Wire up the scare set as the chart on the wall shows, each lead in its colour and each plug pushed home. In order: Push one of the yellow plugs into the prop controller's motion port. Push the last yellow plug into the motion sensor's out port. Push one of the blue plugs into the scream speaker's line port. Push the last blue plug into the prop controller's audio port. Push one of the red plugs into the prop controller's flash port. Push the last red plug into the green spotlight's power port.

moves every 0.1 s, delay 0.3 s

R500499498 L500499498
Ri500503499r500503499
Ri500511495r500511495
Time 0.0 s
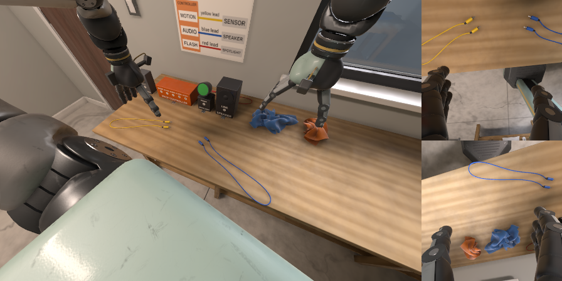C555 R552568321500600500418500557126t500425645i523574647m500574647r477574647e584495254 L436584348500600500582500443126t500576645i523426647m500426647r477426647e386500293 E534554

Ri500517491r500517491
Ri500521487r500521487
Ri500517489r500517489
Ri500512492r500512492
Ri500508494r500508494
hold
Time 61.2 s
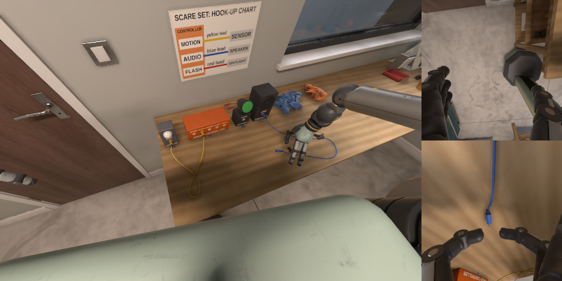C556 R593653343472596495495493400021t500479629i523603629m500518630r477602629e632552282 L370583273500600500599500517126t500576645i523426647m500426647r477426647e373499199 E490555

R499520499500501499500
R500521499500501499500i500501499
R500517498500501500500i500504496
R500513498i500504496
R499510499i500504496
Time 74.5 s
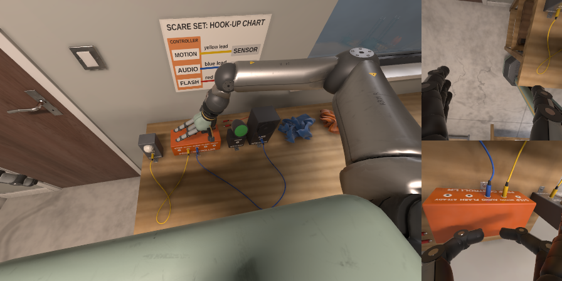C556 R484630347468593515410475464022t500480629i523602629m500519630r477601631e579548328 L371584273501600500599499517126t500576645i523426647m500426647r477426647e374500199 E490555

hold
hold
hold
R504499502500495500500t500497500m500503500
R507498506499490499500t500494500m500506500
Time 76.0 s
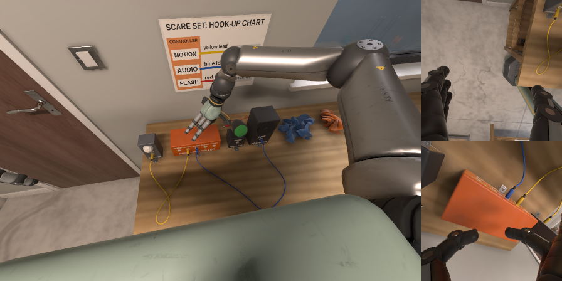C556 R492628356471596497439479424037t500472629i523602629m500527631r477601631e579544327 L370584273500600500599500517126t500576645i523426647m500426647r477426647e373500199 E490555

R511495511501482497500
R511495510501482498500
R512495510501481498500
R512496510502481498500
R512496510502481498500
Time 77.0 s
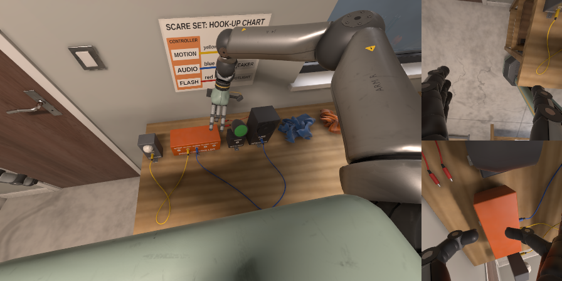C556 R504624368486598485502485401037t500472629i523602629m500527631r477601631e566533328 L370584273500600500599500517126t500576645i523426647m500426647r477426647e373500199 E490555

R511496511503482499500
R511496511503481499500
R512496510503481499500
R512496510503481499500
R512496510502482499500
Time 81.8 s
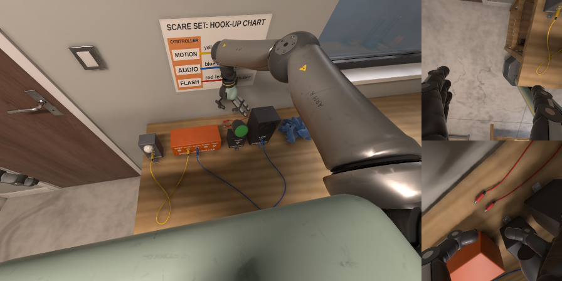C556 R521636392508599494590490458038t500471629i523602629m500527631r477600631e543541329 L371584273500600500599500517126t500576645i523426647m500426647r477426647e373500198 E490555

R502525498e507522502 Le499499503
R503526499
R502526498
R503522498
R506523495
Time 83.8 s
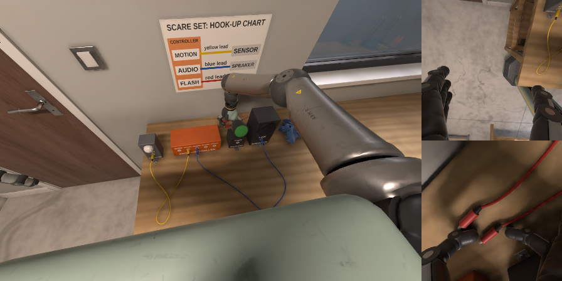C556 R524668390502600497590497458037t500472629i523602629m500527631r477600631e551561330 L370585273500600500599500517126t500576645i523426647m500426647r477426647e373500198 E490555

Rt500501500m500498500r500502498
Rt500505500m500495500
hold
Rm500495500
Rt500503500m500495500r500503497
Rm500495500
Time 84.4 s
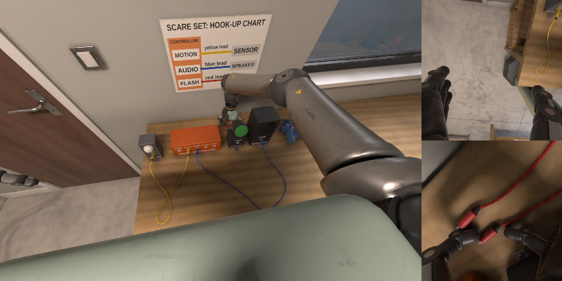C556 R525668390503600497590496458032t500474629i523602629m500524631r477600632e551561330 L370585273500600500599500517126t500576645i523426647m500426647r477426647e373500198 E490555

Rt500503500m500495500
Rt500503500m500495500
Rt500504499m500495500
Rt500504499m500495500
Rt500504500m500495500
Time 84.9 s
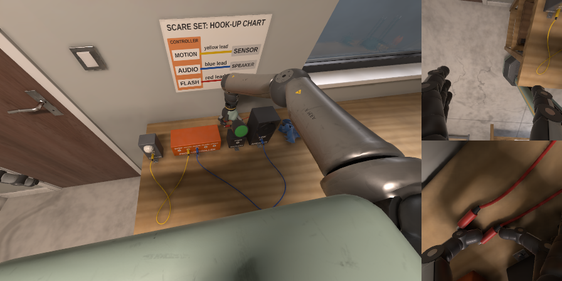C556 R525668390503600497590496458021t500478629i523602629m500517631r477599632e551561330 L370585273500600500599500517126t500576645i523426647m500426647r477426647e373500198 E490555

Rt500504500m500500499
Rt500502498i500499501m500495497r500503497
Rt500508494i500495504m500485490r500501499
Rt500513491i500494505m500477484r500498502
Rt500515491i500494505m500479485r500495504
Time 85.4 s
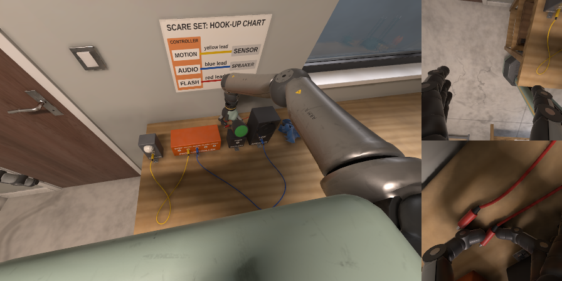C556 R525668390503600497590496458013t500482630i523602629m500513631r477599632e551561330 L370585273500600500599500517126t500576645i523426647m500426647r477426647e373500198 E490555

Rt500515492i500494505m500480487r500494505
R501498499t500512494i500494505m500484491r500492506
R499493500499501500500t500508496i500493505m500488494r500493505
R496486502t500508495i500493504m500487492
R493472503i500495503m500487492r500498501
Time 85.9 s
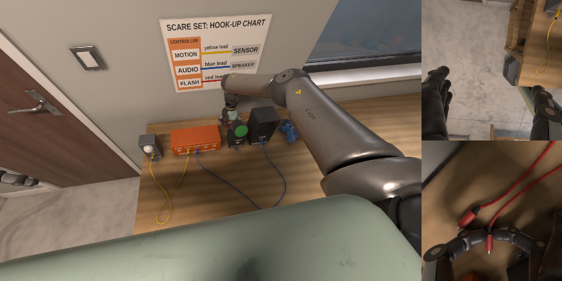C556 R525668390503600497590496458005t500485628i523595636m500508629r477594637e551561330 L370585273500600500599500517126t500576645i523426647m500426647r477426647e373500198 E490555

R493460504500500499500t500507496i500494503m500488493
R495453503i500493504r500501499
R497452501
R498452500500501500500
R498454499500502499500
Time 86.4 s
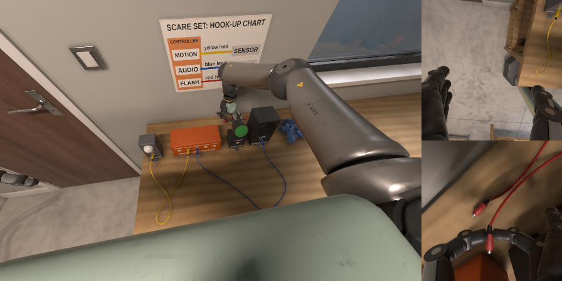C556 R521654392504600497590495457005t500485628i523586641m500508630r477585643e548555330 L370585272500600500599500517126t500576645i523426647m500426647r477426647e373500198 E490555

R495455497500504499500
R491455495500507499500t500508495i500499500m500487491
R488462492499512499500t500507496m500488492
R486470490499516499500t500508495i500499500m500487491e483483495
R486483488499518499500i500498501e487485495
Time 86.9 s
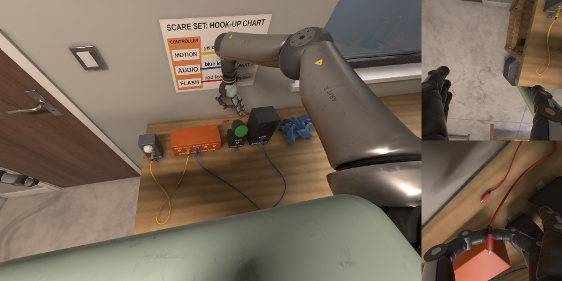C556 R519629392505600497588494453005t500485628i523581644m500508630r477584643e549539329 L370584272500600500599500517126t500576645i523426647m500426647r477426647e373500198 E490555

R486491488499519500500t500510494m500484489e489492497
R487500487498518500500t500512492m500481486e491501499
R487503487498518500500t500514491m500479483e492504500
R487504486498518500500t500515490m500476481e494503500
R488504486498518501500t500517488m500474478e499501500
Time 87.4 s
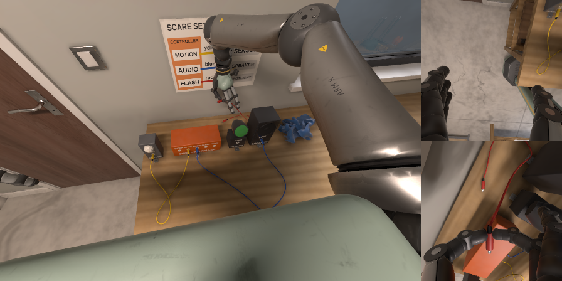C556 R511618387505600494569492428005t500485628i523578645m500508630r477584643e544530327 L371584273500600500599500517126t500576645i523426647m500426647r477426647e373500199 E490555

R488504486498518501500e502502500
R489505484498519501500t500520487m500472477e504502501
R490506482498519501500e507504502
R492506482498518501500e511501501
R494507480498518501500e515501501
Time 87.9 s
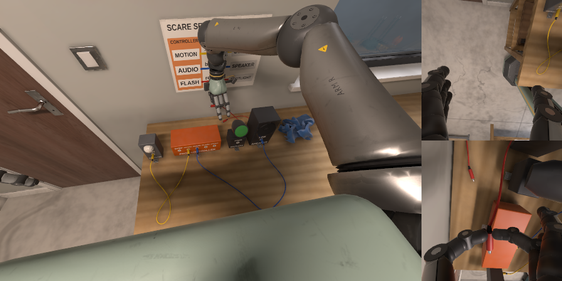C556 R503621380501599489541490409005t500485628i523578645m500508630r477584643e544531327 L371585273501600500599500517126t500576645i523426647m500426647r477426647e373500198 E490555

R495506480498518502500e518504502
R496507479498518502500e519509503
R497508479498518502500e521509502
R497508479498518502500t500517488i500499500m500473478e521511502
R497507479498518502500t500519486m500471474
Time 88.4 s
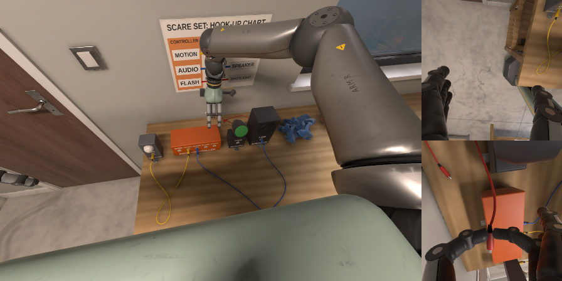C556 R499625370495599487508487401005t500486629i523578645m500508631r477584643e552531328 L371585273501600500599500517126t500576645i523426647m500426647r477426647e373500198 E490555

R498507478498518503500t500517488m500473478
R498507477498518503500t500514490i500499500m500477482r500503498
R499507477498518502500t500511493i500496501m500482487r500502499
R499507477497518502500t500509495i500498501m500484490r500503498
R499506477497518503500i500501500
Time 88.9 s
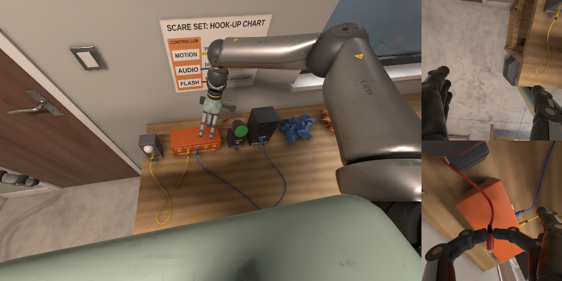C556 R496629359486598486475483405004t500486629i523577645m500508631r477584643e564537329 L370585273501600500599499517126t500576645i523426647m500426647r477426647e373500198 E490555

R500505476497518503500r500504498
R502505476498518503500i500502499
R502505475498518503500m500485489
R503505476497518503500
R503506476497518503500i500501500r500499500e518508494
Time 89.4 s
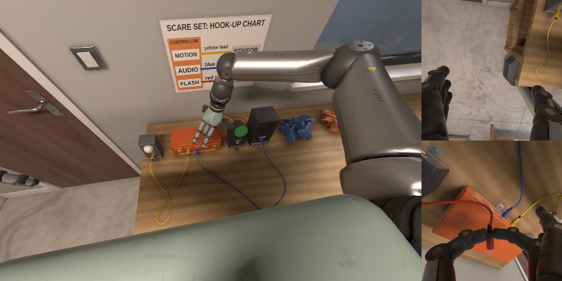C556 R495633347478597488445478420005t500486629i523576646m500508631r477586642e576545328 L370585273501600500599500517126t500576645i523426647m500426647r477426647e373500199 E490555

R501508475498518503500e517510495
R500511475498517503500t500510494m500483488r500498501e514517495
R499520475497517503500r500496502e511525495
R498528479496516503500m500484488r500495502e506528496
R496537487495512503500t500511493m500482486r500496502
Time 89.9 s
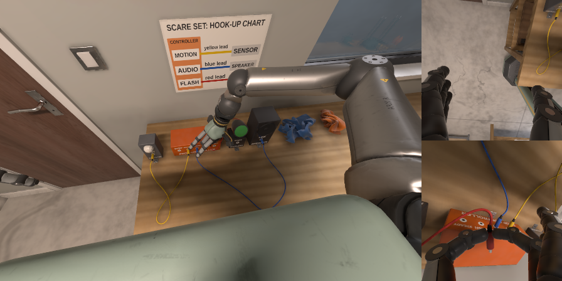C556 R495637334470595494423472443005t500486629i523578645m500508631r477586641e586550324 L370584273500600500599500517126t500576645i523426647m500426647r477426647e373500199 E490555

R495541497495508502500t500510494m500483488r500496502
R496532506496504501500r500496502
R498517511t500512492m500480485r500497501
R500507507t500511493i500499500m500481486r500498501
R501502502t500509495m500485489r500498501
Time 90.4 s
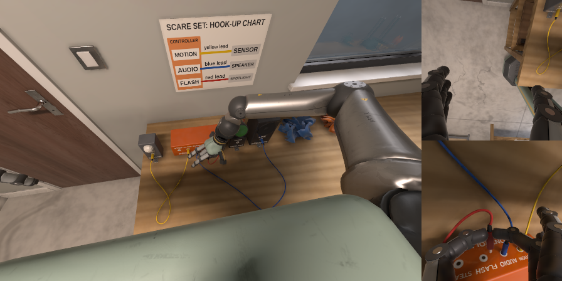C556 R493655327465593493413465465005t500486629i523577645m500508631r477581644e589565323 L370584273500600500599500517126t500576645i523426647m500426647r477426647e373500199 E490555

Rr500499500
Ri500501500
hold
R501499499
R501498501501502500500
R501496504501504500500
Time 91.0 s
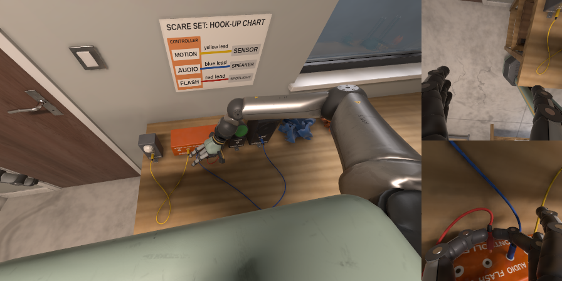C556 R492658330464593493413464465005t500486629i523577645m500508631r477577645e587568323 L370584273500600500599500517126t500576645i523426647m500426647r477426647e373500199 E490555

R501495506500505500500
R501495508500505500500
R500497508500504500500
R499500506
R499502504
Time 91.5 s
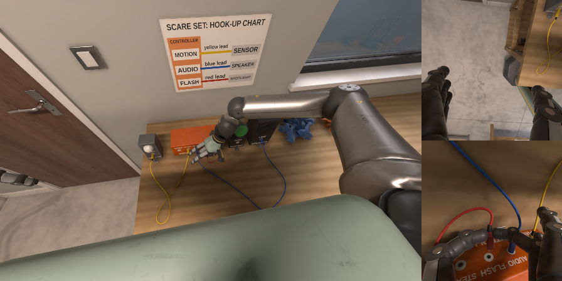C556 R492656332464593495411464470005t500486629i523578646m500508631r477577645e587567323 L370584273500600500599500517126t500576645i523426647m500426647r477426647e373500199 E490555

R499503503
R499503502
R499502502
R500500502
R501497502t500510494m500483487r500501500
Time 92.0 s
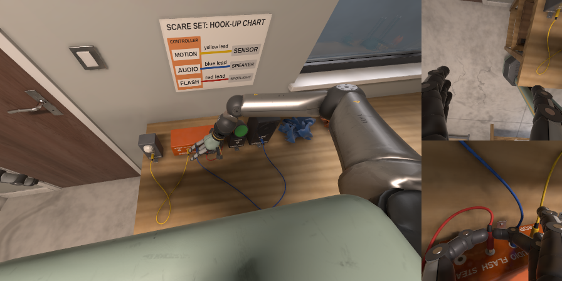C556 R491657336464593496411464472005t500485629i523578646m500508631r477577645e586567323 L370584273500600500599500517126t500576645i523426647m500426647r477426647e373500199 E490555

R501495503t500512493m500480485
R501494504t500514491m500478482
R500495505t500516490m500475479
Rt500518488m500473476
R499497505t500519486m500471473
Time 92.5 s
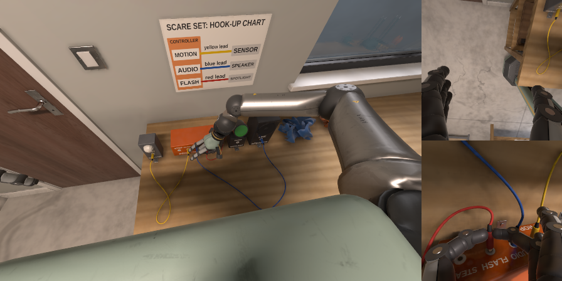C556 R491657336464593496411465472005t500485630i523578646m500508631r477578645e586567324 L370584273500600500599500517126t500576645i523426647m500426647r477426647e373500199 E490555

hold
hold
R499497506
R499497507
R498497508
R498497509
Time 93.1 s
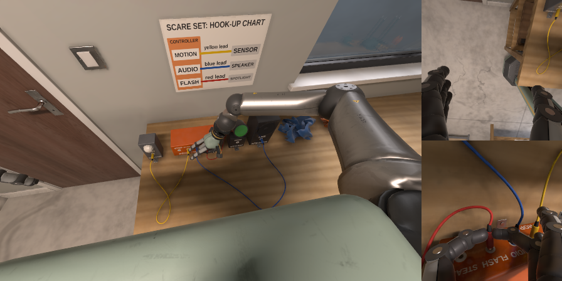C556 R491656337464593495411465472004t500485630i523578646m500508631r477578645e585567324 L370584273500600500599500517126t500576645i523426647m500426647r477426647e373500199 E490555

R498497510
hold
Rt500519485m500472475
hold
R498497509
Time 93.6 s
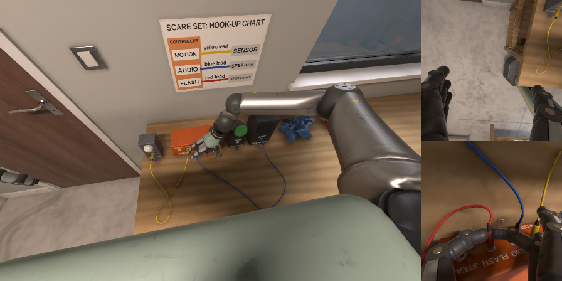C556 R491657338465593495411465472004t500485630i523578646m500507631r477578645e585567325 L370584273500600500599500517126t500576645i523426647m500426647r477426647e372500200 E490555

hold
R498496508502501501500
R498496506502503501500
R498496504501505501500e501496500
R497496503501505501500
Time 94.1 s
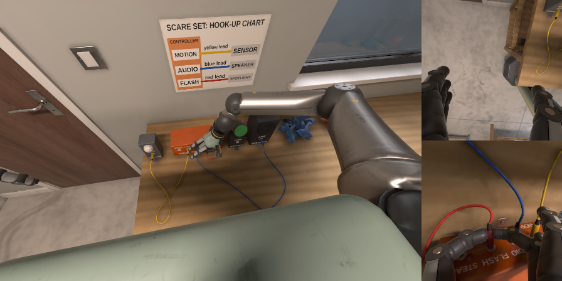C556 R491657338464593495411465472004t500486629i523578646m500507631r477578645e585567325 L370584273500600500599500517126t500576645i523426647m500426647r477426647e372500200 E490555

R496497503501505500500
R497497504
R497496506
R497496509
R497496510
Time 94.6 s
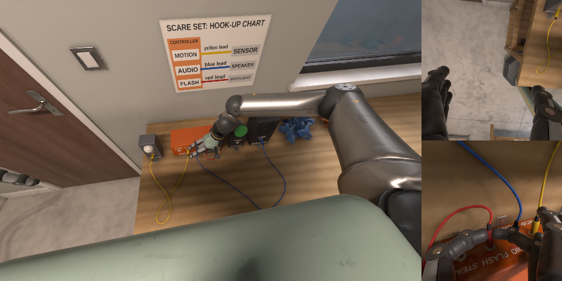C556 R491657338464593499409465480004t500486630i523578646m500507631r477578645e585567324 L370585273500600500599500517126t500576645i523426647m500426647r477426647e372500199 E490555

R497496510
R497496510
hold
hold
R498496506501501501500
